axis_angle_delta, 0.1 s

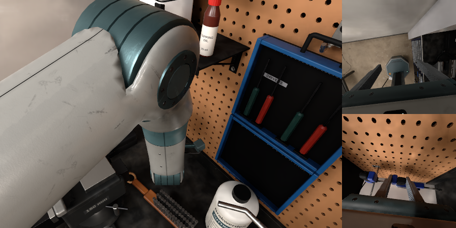R 396 -890 254, 79 -61 7, 9 0 -100, 47. L 512 -103 423, 0 0 -100, 0 -100 0, 128. Camera -4 -553 667, 54 -49 -69, -63 -77 5

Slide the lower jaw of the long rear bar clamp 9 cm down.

right position: 0.0 0.0 -1.2; rotation: -0.68 -0.73 -0.04 0.1; gripper: 0.7
left position: 0.0 0.0 0.0; rotation: -0.73 -0.68 -0.05 0.1
